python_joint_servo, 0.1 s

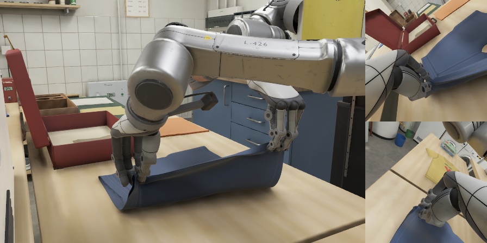R joints 62 9 -64 106 59 -70 7, 451 235 114, 0 0 -100, -4 100 0, 0, tips 16 36 134, 25 50 134, 7 51 135, -11 51 132. L joints 56 43 -45 73 98 -69 -52, 728 192 71, 0 -9 -100, -16 98 -9, 0, tips 19 -51 130, 23 -64 137, 6 -59 134, -11 -55 131. Torso joints 712. Base. Camera 867 747 311, -36 -90 -23, -93 37 -1
right.servo_j([1.082, 0.151, -1.114, 1.851, 1.029, -1.230, 0.124])
right.gripper.move(0.000)
right.move_thumb(0.016, 0.036, 0.134)
right.move_index(0.025, 0.050, 0.134)
right.move_middle(0.007, 0.051, 0.135)
right.move_ring(-0.011, 0.051, 0.132)
left.servo_j([0.979, 0.744, -0.778, 1.281, 1.718, -1.198, -0.911])
left.gripper.move(0.000)
left.move_thumb(0.019, -0.051, 0.130)
left.move_index(0.023, -0.064, 0.137)
left.move_middle(0.006, -0.059, 0.134)
left.move_ring(-0.011, -0.055, 0.131)
torso.move(0.712)
base.move(0.000, 0.000, 0.000)

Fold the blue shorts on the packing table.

right.servo_j([1.085, 0.153, -1.112, 1.854, 1.035, -1.236, 0.127])
right.move_thumb(0.021, 0.076, 0.115)
right.move_index(0.018, 0.031, 0.124)
right.move_middle(0.005, 0.040, 0.129)
right.move_ring(-0.011, 0.052, 0.132)
left.servo_j([0.980, 0.744, -0.778, 1.282, 1.717, -1.198, -0.908])
left.move_thumb(0.022, -0.077, 0.116)
left.move_index(0.021, -0.039, 0.125)
left.move_middle(0.006, -0.050, 0.130)
base.move(0.000, 0.000, -0.001)
